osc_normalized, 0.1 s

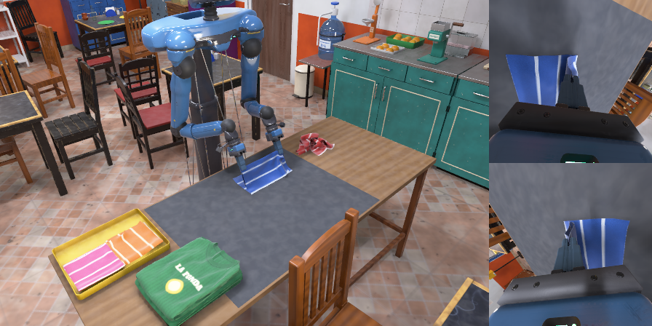R 398 -136 914, 49 -3 -87, -87 5 -50, 3. L 407 120 903, 50 -3 -87, 86 -5 50, 3. Base. Camera 1600 -1104 1981, -64 52 -56, 65 76 -3

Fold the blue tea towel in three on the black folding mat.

[-0.039, 0.004, -0.039, 0.003, -0.014, 0.013, 0.96, -0.035, 0.003, -0.032, 0.005, -0.015, 0.000, 1.00, 0.000, 0.000, 0.000]
